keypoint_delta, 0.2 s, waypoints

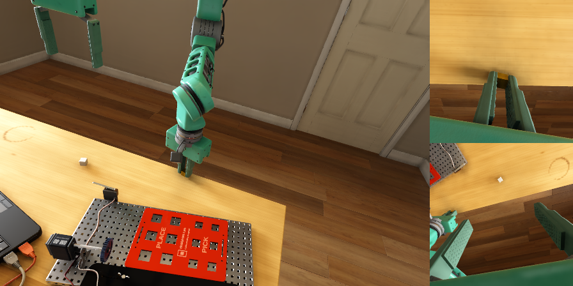R -272 220 543, 0 100 0, -95 0 31, 104. L -7 514 515, 0 100 1, -86 0 51, 15. Base. Camera 516, 9 60 79, 99 -15 0

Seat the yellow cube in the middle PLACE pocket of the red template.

L500500500505500497495500503 B500500500
